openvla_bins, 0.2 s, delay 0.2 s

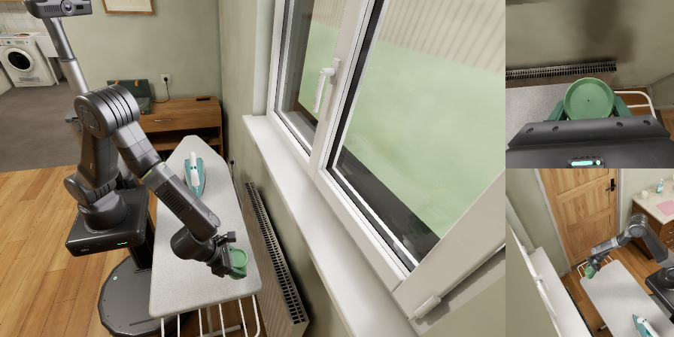R -43 314 769, 58 53 62, 25 61 -75, 66. Camera 1704, 4 -79 -62

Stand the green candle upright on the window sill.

148 95 121 128 129 126 130
